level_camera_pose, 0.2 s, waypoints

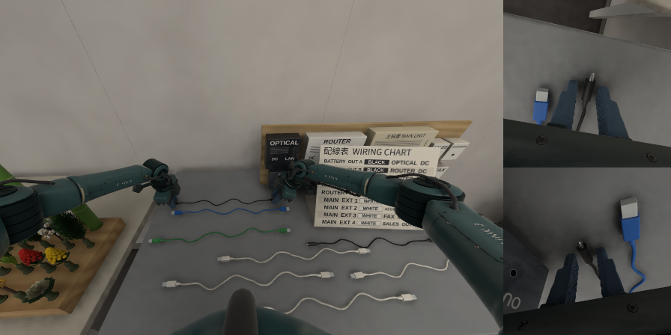R 98 533 497, -40 90 18, -6 18 -98, 24. L -326 536 477, -5 98 20, -4 -20 98, 24. Base. Camera 1333, 0 60 80, 100 0 0
R524633374460590518494518402024 L419634369495598520496480598024 B500500500

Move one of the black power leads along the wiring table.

R525633374457588518494517402024
